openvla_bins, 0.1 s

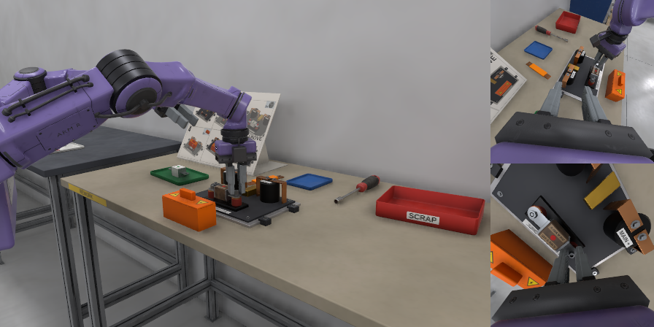R -22 62 1017, 2 97 25, 96 -9 26, 17. L -169 -125 1197, 72 64 -25, -49 22 -84, 40. Base. Camera 381, -2 -97 -25

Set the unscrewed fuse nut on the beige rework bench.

128 128 128 128 128 128 47 128 128 128 128 128 128 107 128 128 128
